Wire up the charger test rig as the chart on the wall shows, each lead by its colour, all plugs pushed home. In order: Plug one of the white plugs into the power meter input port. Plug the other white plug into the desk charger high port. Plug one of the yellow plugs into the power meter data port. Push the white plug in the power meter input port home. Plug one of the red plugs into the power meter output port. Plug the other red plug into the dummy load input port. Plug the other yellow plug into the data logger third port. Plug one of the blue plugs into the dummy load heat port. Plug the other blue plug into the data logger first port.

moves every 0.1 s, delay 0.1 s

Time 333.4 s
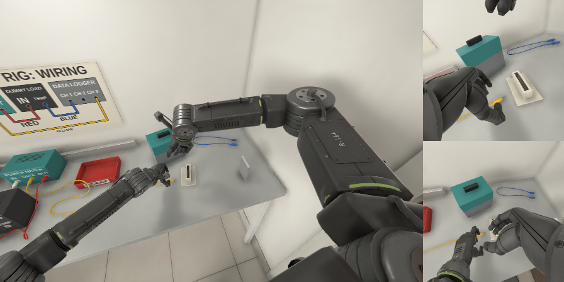C543 R465611352445581479532544584024t513521604i520558605m505558605r492534556l482532550e555554331 L455648352537591517531505405023t513486590i514436592m505463562r492466556l482467550e406599257 E477543

L491523505499486495500t500498500i500505500
L496527504500491497500i500503500
L500526503t500498500
L502521501t500497500
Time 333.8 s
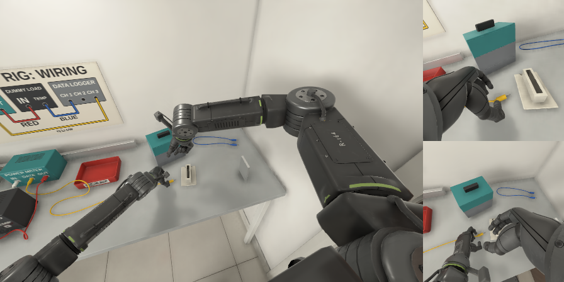C543 R465611352445581479532544584024t513521604i520558605m505558605r492534556l482532550e555554331 L452656354540589521546501411018t514483591i514442592m505463562r492466556l482467550e410604257 E477543

L501512500500499500500t500496499i501505499m500500499r500500499l501500499
Lt500499500i500501500m499500500r500500499
Lt500498499i500502499m499500500
Lt501500500i499498500m500500501r500500501
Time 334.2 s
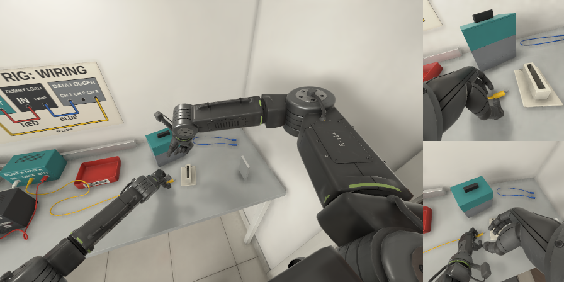C543 R465611352445581479532544584024t513521604i520558605m505558605r492534556l482532550e555554331 L452660354540589522547500412013t514479590i514444591m505464562r492466555l483467550e413606257 E477543

Lr500500501l500500501
Lt500500501
hold
hold
L501499500
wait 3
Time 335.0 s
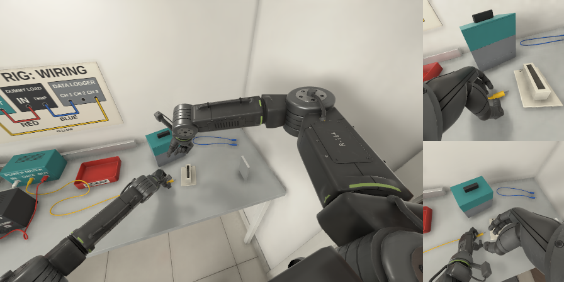C543 R465611352445581479532544584024t513521604i520558605m505558605r492534556l482532550e555554331 L452660355540589522547500412013t514479591i514442591m505464563r492466556l482467550e414606257 E477543

L500503504500502500500
L500508509500503500500
L500514511500504501500
L500516510
L499515505500502500500
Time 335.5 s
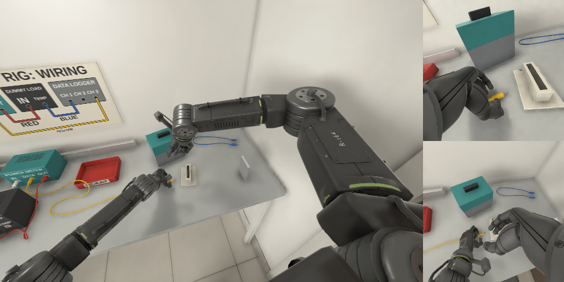C543 R465611352445581479532544584024t513521604i520558605m505558605r492534556l482532550e555554331 L452663357540589520544500410013t514479591i514442591m505464563r492466556l482467550e416606259 E477543

L499511501
hold
L500502498
hold
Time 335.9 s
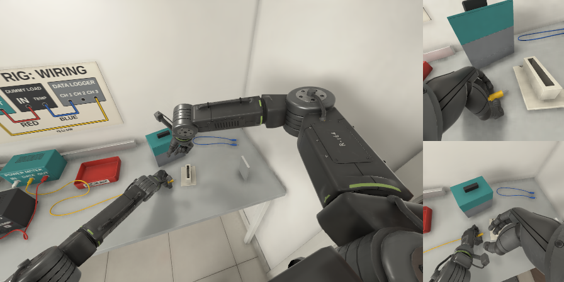C543 R465611352445581479532544584024t513521604i520558605m505558605r492534556l482532550e555554330 L452667359541589519543500410013t514479591i514442591m505463563r492466556l482467550e419606261 E477543

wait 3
L500500499
L500501499
hold
L500501498t501495500i501504501
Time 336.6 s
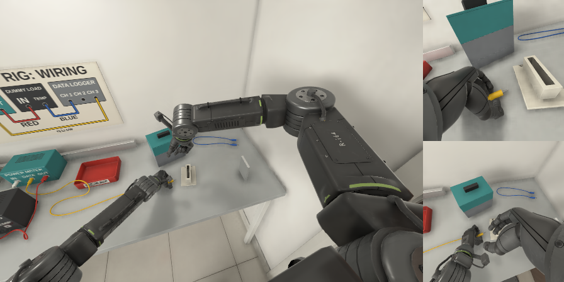C543 R465611352445581479532544584024t513521604i520558605m505558605r492534556l482532550e555554331 L452667359541589519543500410013t514479591i514442591m505463563r492466556l482467550e419606261 E477543

hold
Li500505500
Li500505500
Li500505500
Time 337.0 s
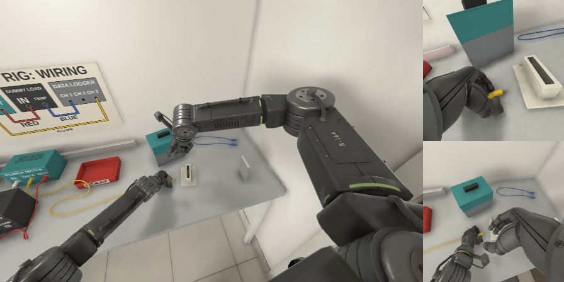C543 R465611352445581479532544584024t513521604i520558605m505558605r492534556l482532550e555554331 L452668359541589519543500410006t515474591i515448592m505464563r492466556l482467550e419606261 E477543

Lt499498500i500505500
Lt499498500i500505500
Lt499497500i500503500
Lt500498498i501503498m500500499r500500499l500500499
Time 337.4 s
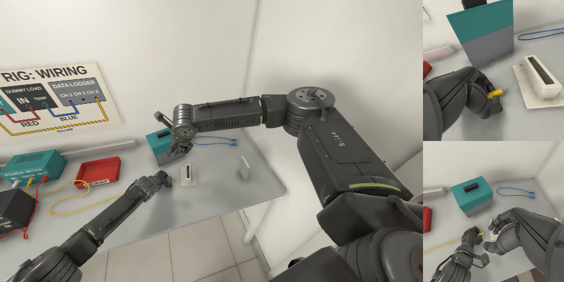C543 R465611352445581479532544584024t513521604i520558605m505558605r492534556l482532550e555554331 L452668359541589519543500410003t515473591i515452592m505464563r492466556l482467550e419606261 E477543

L500501499t500495497i501506496m500500497r500500497l500500498
Lt501491495i502509494
Lt500493498i501507497m500500497l501500498
Lt501491497i502508496m500500497r500500498l501499498
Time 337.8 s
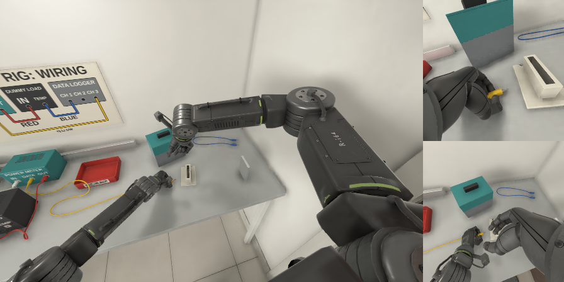C543 R465611352445581479532544584024t513521604i520558605m505558605r492534556l482532550e555554331 L452668359541589519543500410002t515472590i516453591m505463560r492466553l482467548e419606261 E477543

R500499499501499500500 L500498499t500492497r500500498
R500498499502497500500i500499500 L500496499t500491496i501509495m500500497r500500498l500500498
R500497500504493499500 L500493499i500509496r500500498l500500498
R500496501505489499500t500501500m500499500 L500488498t501495498i500505498m500500497r500500498
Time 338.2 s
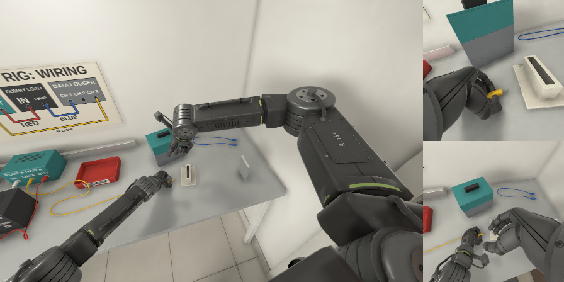C543 R465611352445581479530543585024t513521604i520558605m505558605r492534556l482532550e555554331 L452667359540589519543500410001t514472590i515453591m505463556r492466551l482467546e419606261 E477543

R500495501507485498500 L500482497r500500498l500500498
R500494501508483498500 L500478496499499499500t501495498m500500498r500500498
R499494501509481498500i500499500 L500475492497496496500m500499498r500499498l500499498
R499494502510480498500t500501500m500499500 L500474486494493493500
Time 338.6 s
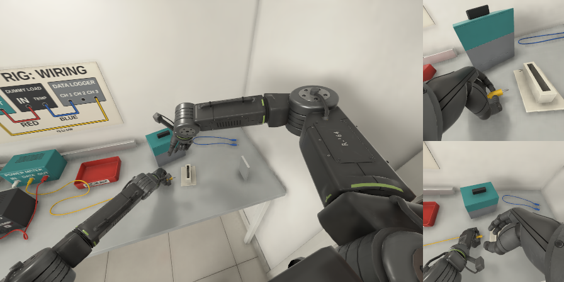C543 R465610353451584476516535592023t513522604i520557605m505557605r492534556l482532550e556553330 L452662358541589519543500410002t515472590i516453592m505463554r492466549l482467544e416605260 E477543

R498495502510480498500t500505499i500497499m500497499r500500499 L499475479491491490500i501506497
R498495501510480498500t500501500i500499500m500499500r499500500 L499476474488489488500t500493497i501507497r500499499l500499499
R498495500509480498500r499500500e503495499 L498477472487488487500t501491496i502508496
R499495500509480498500i500501500r500500501 L499477472487487486500t501490495i502509495e484496490
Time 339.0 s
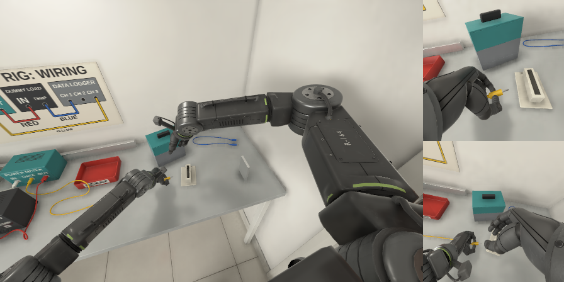C543 R464608354459588475494524597018t513524604i520555605m505555605r491534555l482532550e557552330 L452653351549586515552485416002t514472590i516453592m505462553r492465547l482465543e411605257 E477543

R499494501509480498500i500499500m500499500 L499478473487487486500t502489495i502510494r499499500
R499493502510481497500t500501500i501500500 L498478474487487485500t502488494i500511493
R499494502510481497500t500505499i500498500m500497499r500500499 L497480473486487486500
R499494501510480498500t500501500i500499500m500499500 L498479472486487485500
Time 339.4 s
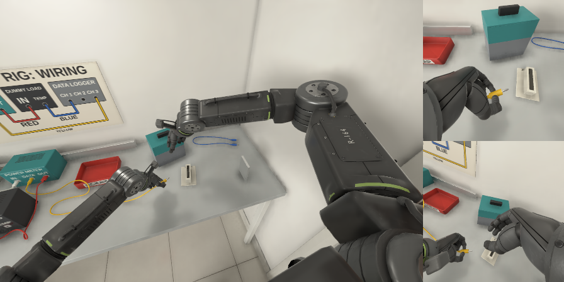C543 R464607355467592477472514595019t513524604i520555605m505555605r492534556l482532550e559550330 L452646343560579512560464429002t514472590i516454591m505462553r491464547l482465542e406604252 E477543

R499495501509480498500t500504499i500498499m500498499 L498479471486487486500e484492490
R499495501509480498500t500498500i500501500m500501500 L497479472487487486500e481488490
R499495500509480498500t500503500i500499500m500499500 L497478473487487486500e479483492
R499495500509481498500t500499501i500500501m500500501 L498478473487487485500e479481492
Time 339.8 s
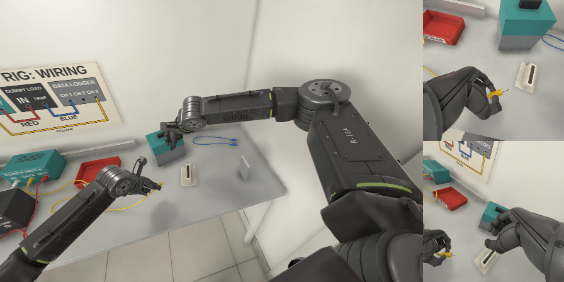C543 R464605356475595480450505587015t513526604i520554605m505553605r492534555l482532550e560549330 L451638334571570511563445445002t514472590i516454591m505462553r491464547l482465542e400602248 E477543

R500495501508482498500t500502500i500499500m500499500 L498477472486487485500e478480491
R500496501507485498500t500499500 L498478472486487486500e479480489
R500497500506488499500t500499500 L498480474487488487500e481480490
R500497499504492499500m500501500 L498483477489490488500e483480491
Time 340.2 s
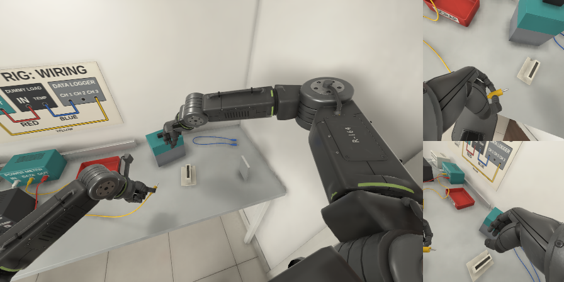C543 R464604357481597484434499575014t513527604i520553605m505553605r492534555l482532550e560548330 L450631325580559513560428465002t514472590i516454591m505462553r491464547l482465542e393595245 E477543

L498486483492492491500e486483493
L498490489494495494500e490487496
L499494494e495492499
L500497497498499498500t502492496i501507496
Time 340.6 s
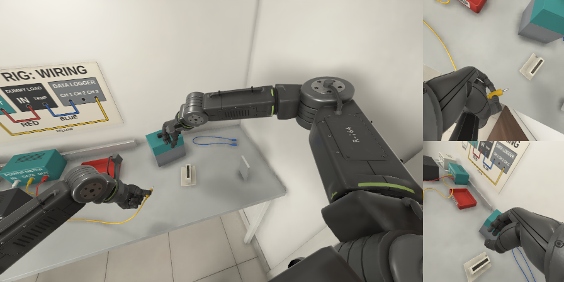C543 R464603357483597486430498571015t513526604i520553605m505554605r492534555l482532550e561548330 L450626320584552516555420477002t514472590i516454591m505462553r491464547l482465542e388590242 E477543

Lt501495498i500504498
R501500499
hold
hold
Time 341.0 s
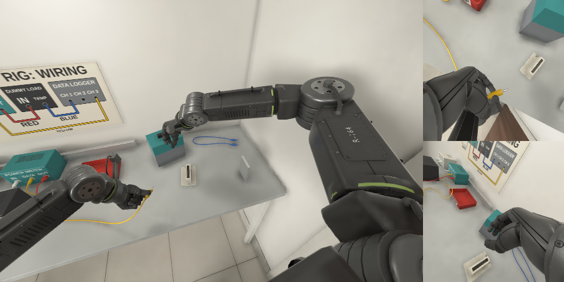C543 R464603357482597486430498571015t513526604i520553605m505554605r492534555l482532550e560548330 L450626319584552516554419478002t514472590i515453592m505462553r491464547l482465542e387589241 E477543

hold
B501504501
B502511502
L499500499 B504519503
B505526504
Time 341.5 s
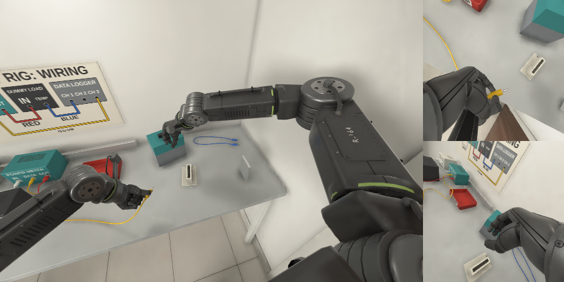C543 R463603357482597486430498571015t513526604i520553605m505554605r492534555l482532550e559548329 L449626319584552515554419478002t514472590i515453592m505462553r491464547l482465542e386589241 E477543

B507533506
B508540507
B510547508
B511552509
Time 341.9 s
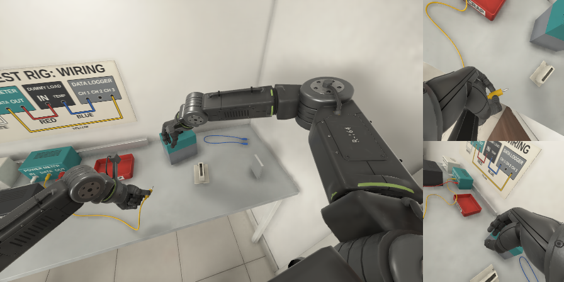C543 R463603357482597486430498571015t513526604i520553605m505554605r492534555l482532550e560548330 L449626319584552516554419478002t514472590i515453592m505462553r491464547l482465542e387589241 E477543

B512557511
B512562511
B513565511
B513568512
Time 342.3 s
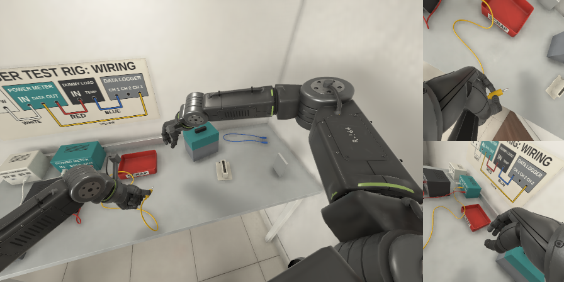C543 R463603357482597486430498571015t513526604i520553605m505554605r492534555l482532550e560548329 L450626319584552515554419478002t514472590i515453592m505462553r491464547l482465542e387589241 E477543

B514569513
B514570512
R500499499 B514570512
B514569512
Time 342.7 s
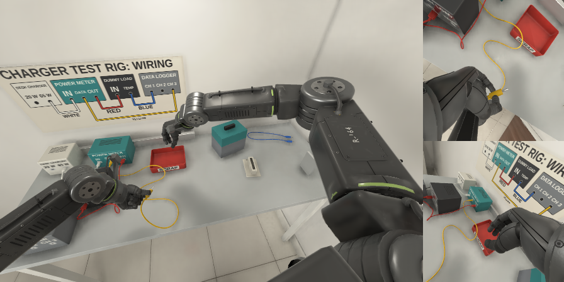C543 R464603357482597486430498572015t513526604i520553605m505554605r492534555l482532550e556548329 L450626319584551515554419478002t514472590i515453592m505462553r491464547l482465542e384589240 E477543

B514567512
B513564512
B512561511
B511556510
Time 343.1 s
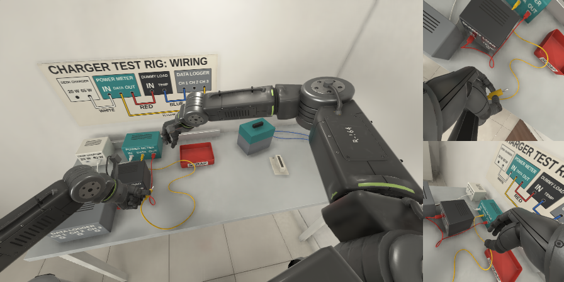C543 R464603357483597486430498572015t513526604i520553605m505554605r492534555l482532550e561548330 L450626319584551515554418478002t514472590i515453592m505462553r491464547l482465542e388589241 E477543

B510551509
B509545508
B508539507
B507532505
